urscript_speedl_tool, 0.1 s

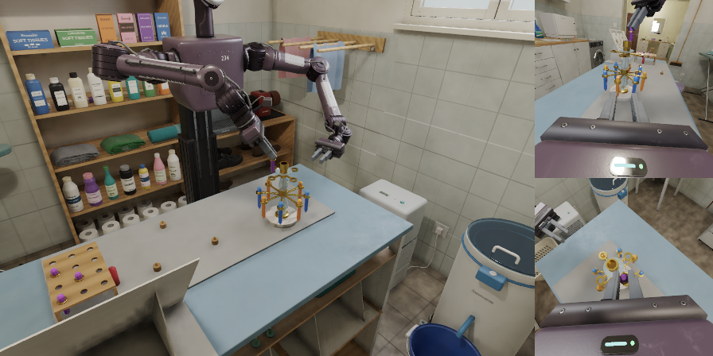R 20 426 907, 59 81 0, 0 0 -100, 14. L 201 546 1118, -60 16 -79, -80 0 60, 25. Base. Camera 1521, 1 49 87, 100 -1 0

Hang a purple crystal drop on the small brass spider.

speedl(in_tool([-0.028, 0.011, 0.027, 0.01, -0.10, 0.01]), a=5) # right
rq_move(238) # right
speedl(in_tool([0.000, 0.000, 0.000, 0.00, 0.00, 0.00]), a=5) # left
rq_move(197) # left
set_base([0.000, 0.000, 0.00])
